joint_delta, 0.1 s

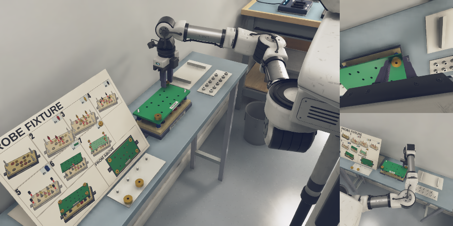R joints 71 96 -83 92 -84 96 -157, 735 -231 91, 0 0 -100, -4 -100 0, 35. Torso joints 633. Base. Camera 209 619 710, 41 -68 -61, -86 -51 -1

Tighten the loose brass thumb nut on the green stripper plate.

R500498502500498502425500
